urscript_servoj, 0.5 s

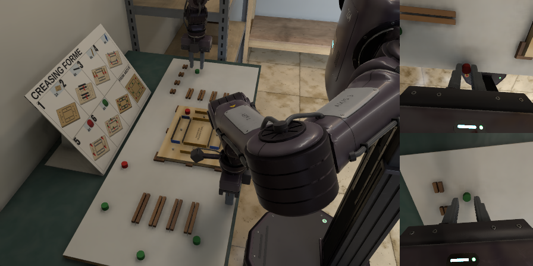R joints 91 46 -113 67 -69 9 23, 561 -370 52, 0 0 -100, -100 0 0, 30. L joints 97 58 -125 127 -64 -14 -25, 333 227 40, 0 0 -100, 0 -100 0, 17. Torso joints 778. Base. Camera 295 738 733, 16 -72 -68, -98 -22 0
servoj([1.5808, 0.8070, -1.9665, 1.1708, -1.2072, 0.1542, 0.3955]) # right
rq_move(186) # right
servoj([1.6999, 1.0118, -2.1821, 2.2166, -1.1175, -0.2433, -0.4426]) # left
rq_move(215) # left
set_torso([0.778])
set_base([0.000, 0.000, 0.0000])

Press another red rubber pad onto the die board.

servoj([1.5803, 0.8052, -1.9668, 1.1679, -1.2072, 0.1554, 0.3946]) # right
servoj([1.7541, 0.8653, -2.0617, 2.2025, -1.2173, -0.1121, -0.2825]) # left
rq_move(255) # left
set_base([0.000, 0.000, 0.0001])
